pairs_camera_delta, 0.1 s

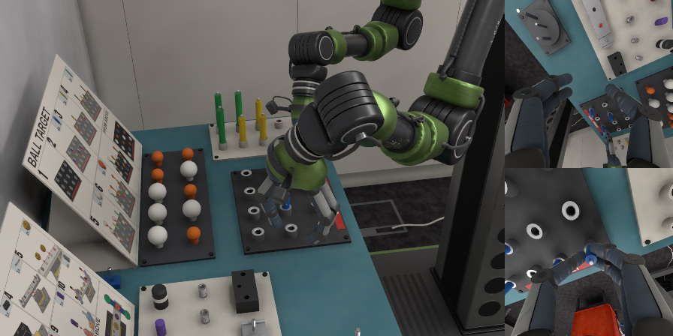R 115 -26 1380, 4 81 58, 24 -58 78, 5, tips 0 -12 144, 12 10 146, -12 11 146. L 67 89 958, 4 81 59, -90 -23 37, 48, tips 0 33 146, 12 -32 147, -12 -32 147. Base. Camera 843, -4 -81 -59

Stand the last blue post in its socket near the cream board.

R: position x=+0 y=+1 z=+1 rotation rx=+0.1 ry=+0.0 rz=+0.0 grip=-1 thumb thumb_x=+0 thumb_y=-1 thumb_z=+0 index index_x=+0 index_y=+1 index_z=+0 middle middle_x=+0 middle_y=+1 middle_z=+0 | L: position x=+0 y=+0 z=+0 rotation rx=+0.0 ry=+0.0 rz=+0.0 grip=+1 thumb thumb_x=+0 thumb_y=+0 thumb_z=+0 index index_x=+0 index_y=+0 index_z=+0 middle middle_x=+0 middle_y=+0 middle_z=+0 | base forward=+0 left=+0 turn_left=+0.0
